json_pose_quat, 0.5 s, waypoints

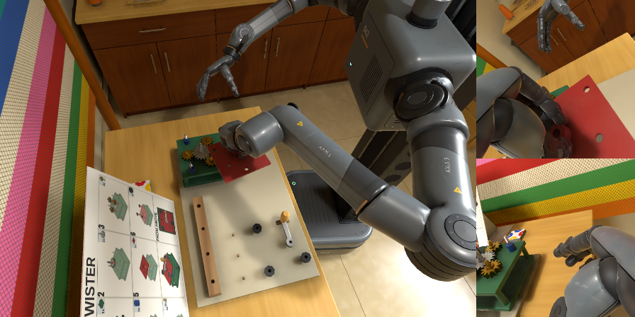R 526 -115 116, -9 80 -60, 100 9 -3, 96, tips 17 -13 122, 29 106 123, 6 107 125, -18 107 121. L 473 162 177, -1 0 -100, -45 89 0, 14, tips 17 -31 124, 25 -62 125, 6 -62 125, -14 -43 56. Base. Camera 508 615 827, -4 -55 -84, -100 4 2
{"right": {"position": [0.526, -0.115, 0.116], "rotation": [0.339, -0.608, -0.656, -0.292], "gripper": 0.096, "thumb": [0.017, -0.013, 0.122], "index": [0.029, 0.106, 0.123], "middle": [0.006, 0.107, 0.125], "ring": [-0.018, 0.107, 0.121]}, "left": {"position": [0.473, 0.162, 0.177], "rotation": [0.003, 0.229, -0.973, -0.001], "gripper": 0.014, "thumb": [0.017, -0.031, 0.124], "index": [0.025, -0.062, 0.125], "middle": [0.006, -0.062, 0.125], "ring": [-0.014, -0.043, 0.056]}, "base": [0.000, 0.000, 0.000]}

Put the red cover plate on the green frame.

{"left": {"position": [0.514, 0.138, 0.179], "rotation": [0.000, 0.397, -0.918, 0.001], "gripper": 0.000, "thumb": [0.018, -0.052, 0.117], "index": [0.024, -0.051, 0.121], "middle": [0.006, -0.051, 0.120], "ring": [-0.013, -0.043, 0.056]}}
